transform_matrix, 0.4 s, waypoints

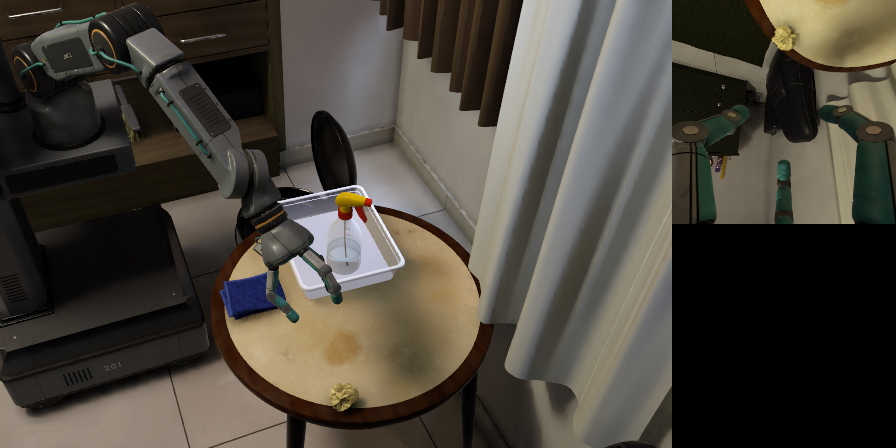R 407 -723 748, 31 -64 -71, 93 5 36, 89, tips 0 -52 147, 45 26 147, -45 26 146. Camera 131 -1451 1666, 28 67 -69, 93 -37 2
matrix: 0.188 0.933 0.306 0.407 0.771 0.053 -0.635 -0.723 -0.609 0.355 -0.709 0.748; gripper: 0.089; thumb: 0.000 -0.052 0.147; index: 0.045 0.026 0.147; middle: -0.045 0.026 0.146

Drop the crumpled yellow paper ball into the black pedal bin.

matrix: 0.188 0.933 0.306 0.407 0.771 0.053 -0.635 -0.723 -0.609 0.355 -0.709 0.645; thumb: 0.000 -0.053 0.147; index: 0.046 0.026 0.147; middle: -0.045 0.027 0.147
